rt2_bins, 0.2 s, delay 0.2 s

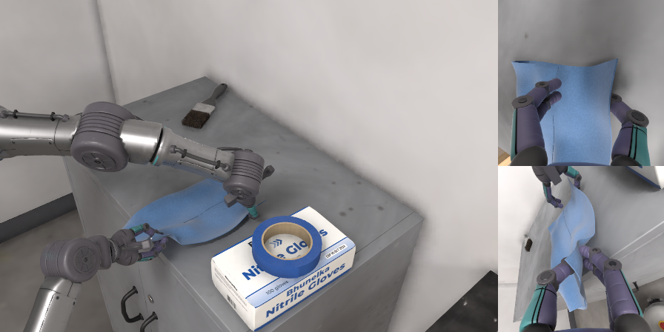R 327 145 57, 49 73 -48, 33 -66 -68, 0, tips 0 -5 98, 8 3 98, -8 6 98. L 456 285 23, -6 51 -86, 65 -63 -42, 39, tips 0 25 96, 8 -25 97, -8 -25 97. Camera 533 -398 662, -8 78 -62, 99 10 1

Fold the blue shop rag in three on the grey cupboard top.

0 128 128 128 128 128 128 255 128 128 128 128 128 128 128 128 128 128 128 128 128 128 128 185 128 125 128 128 131 128 128 131 128
